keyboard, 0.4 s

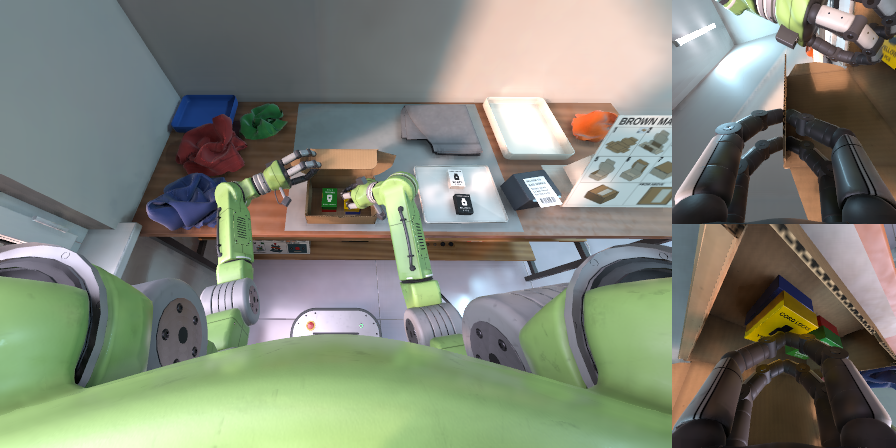R 46 656 428, -41 78 46, -75 0 -67, 0, tips 19 -3 146, 18 6 146, -18 3 146, -18 -6 146. L -59 519 456, 91 -12 40, 1 96 27, 0, tips 18 7 143, 18 -6 143, -18 -5 143, -18 7 144. Base. Head 0 64. Camera 723, 0 90 44, 100 0 0

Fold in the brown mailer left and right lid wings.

L> f4 w2 i7
